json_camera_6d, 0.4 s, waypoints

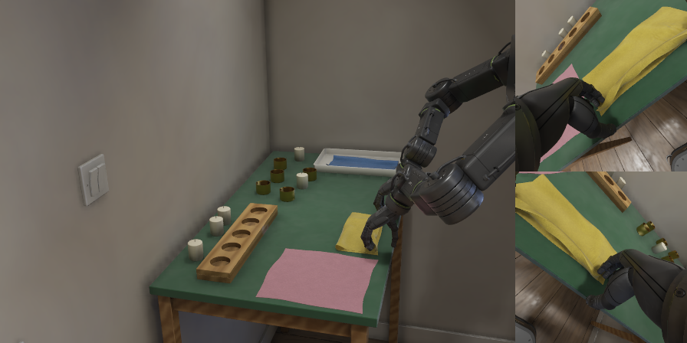R 398 120 1706, 17 94 30, -93 6 35, 43, tips 13 12 104, 18 67 105, 3 67 105, -10 68 102, -23 69 92. L 330 191 1522, 18 94 30, 93 -6 -36, 43, tips 13 -11 104, 18 -67 105, 4 -67 105, -11 -68 102, -23 -69 92. Base. Camera 749, -5 -94 -35
{"right": {"position": [0.398, 0.120, 1.706], "rotation": [-0.316, 0.342, -0.885, -0.933, 0.058, 0.355], "gripper": 0.043, "thumb": [0.013, 0.012, 0.104], "index": [0.018, 0.067, 0.105], "middle": [0.003, 0.067, 0.105], "ring": [-0.010, 0.068, 0.102], "little": [-0.023, 0.069, 0.092]}, "left": {"position": [0.330, 0.191, 1.522], "rotation": [0.323, -0.342, 0.882, 0.930, -0.061, -0.364], "gripper": 0.043, "thumb": [0.013, -0.011, 0.104], "index": [0.018, -0.067, 0.105], "middle": [0.004, -0.067, 0.105], "ring": [-0.011, -0.068, 0.102], "little": [-0.023, -0.069, 0.092]}, "base": [0.000, 0.000, 0.000]}

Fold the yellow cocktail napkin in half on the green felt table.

{"right": {"position": [0.391, 0.117, 1.709], "rotation": [-0.324, 0.342, -0.882, -0.930, 0.057, 0.364], "gripper": 0.043, "thumb": [0.013, 0.012, 0.104], "index": [0.017, 0.068, 0.105], "middle": [0.003, 0.067, 0.105], "ring": [-0.010, 0.067, 0.102], "little": [-0.024, 0.069, 0.091]}, "left": {"position": [0.334, 0.192, 1.521], "rotation": [0.323, -0.343, 0.882, 0.929, -0.061, -0.364], "gripper": 0.043, "thumb": [0.013, -0.011, 0.105], "index": [0.018, -0.067, 0.105], "middle": [0.004, -0.067, 0.105], "ring": [-0.010, -0.068, 0.102], "little": [-0.023, -0.070, 0.092]}, "base": [0.000, 0.000, 0.000]}
